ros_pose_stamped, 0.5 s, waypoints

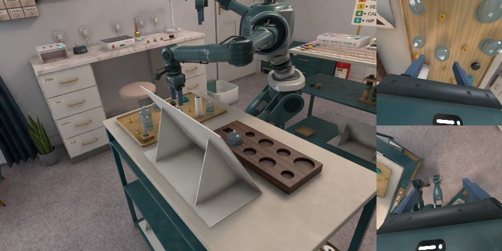R 389 -236 337, 0 0 -100, 0 -100 0, 110. L 440 394 100, -1 0 -100, 56 -83 -1, 70. Base. Camera 185 1397 558, 18 -85 -50, -98 -16 -9
right_pose: {position: {x: 0.3892, y: -0.2355, z: 0.3369}, orientation: {x: 1.000, y: 0.000, z: 0.000, w: 0.000}}
right_gripper: {position: 0.1100}
left_pose: {position: {x: 0.4405, y: 0.3940, z: 0.0997}, orientation: {x: -0.956, y: -0.292, z: 0.002, w: 0.003}}
left_gripper: {position: 0.0701}
base: {forward: 0.0000, left: 0.0000, turn_left: 0.000}

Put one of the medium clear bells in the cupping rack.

right_pose: {position: {x: 0.3890, y: -0.2351, z: 0.3372}, orientation: {x: 1.000, y: 0.000, z: 0.000, w: 0.000}}
left_pose: {position: {x: 0.4450, y: 0.3909, z: 0.0925}, orientation: {x: -0.958, y: -0.288, z: 0.000, w: 0.001}}
base: {forward: -0.0001, left: 0.0000, turn_left: 0.000}
